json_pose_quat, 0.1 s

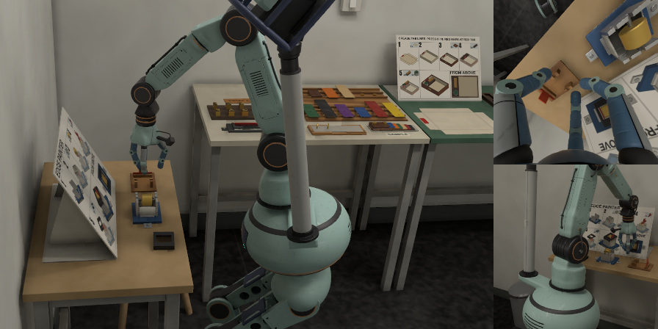R 362 -40 98, 0 0 -100, 83 55 0, 37, tips 0 -49 147, 14 8 147, -13 8 147. Base. Camera 58 1766 1070, 0 -89 -46, -100 -4 8
{"arm": {"position": [0.362, -0.040, 0.098], "rotation": [0.001, 0.474, 0.881, 0.001], "gripper": 0.037, "thumb": [0.000, -0.049, 0.147], "index": [0.014, 0.008, 0.147], "middle": [-0.013, 0.008, 0.147]}, "base": [0.000, 0.000, 0.000]}

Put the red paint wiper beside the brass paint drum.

{"arm": {"position": [0.369, -0.064, 0.096], "rotation": [0.002, 0.585, 0.811, 0.000], "gripper": 0.038, "thumb": [0.000, -0.050, 0.147], "index": [0.013, 0.008, 0.146]}}
